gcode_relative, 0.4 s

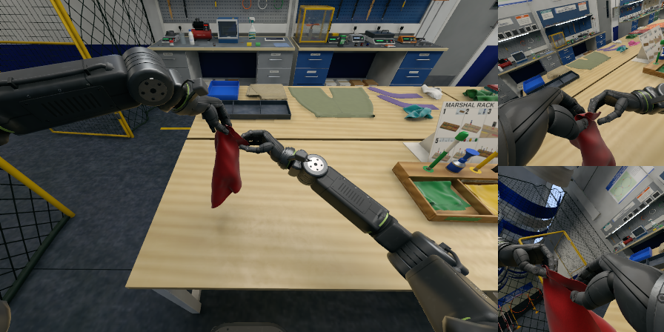R 540 18 319, -11 99 -3, 93 12 34, 12, tips 13 29 104, 17 52 105, 3 54 105, -10 53 102, -23 55 92. L 522 59 372, -11 -41 -91, -97 26 0, 0, tips 14 -40 101, 18 -50 105, 3 -46 104, -11 -43 102, -23 -45 92. Base. Head 0 45. Camera 136 0 637, 70 0 -71, 0 -100 0

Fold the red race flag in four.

T1 G91 G1 X0.0 Y0.0 Z0.0 A0.0 B0.0 C0.0 S7.0
T1 M100 (thumb) -0.1 3.4 -0.2
T1 M100 (index) 0.2 -1.4 0.3
T1 M100 (middle) 0.0 -0.7 0.1
T1 M100 (ring) 0.0 -2.9 0.0
T1 M100 (little) 0.0 -2.9 0.0
